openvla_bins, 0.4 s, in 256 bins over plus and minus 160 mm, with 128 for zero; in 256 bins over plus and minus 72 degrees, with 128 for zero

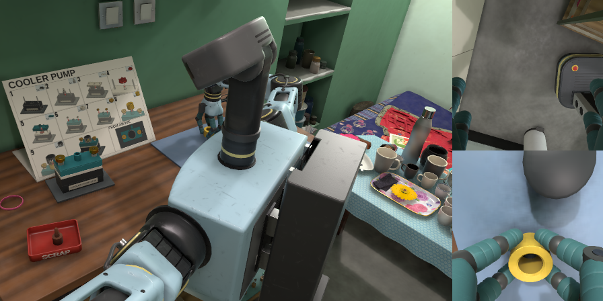R -62 -71 1523, -11 83 55, 64 48 -60, 10, tips 19 -12 130, 19 14 130, -19 19 131, -19 -16 131. L -462 281 560, -11 83 55, 44 -45 78, 112, tips 19 66 131, 19 -66 131, -19 -66 131, -19 66 131. Base. Camera 811, 11 -83 -55

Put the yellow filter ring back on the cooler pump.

110 96 81 128 128 128 0 128 128 128 128 128 128 128 128 128 128 128 128 128 128 128 128 128 128 255 128 128 128 128 128 128 128 128 128 128 128 128 128 128 128
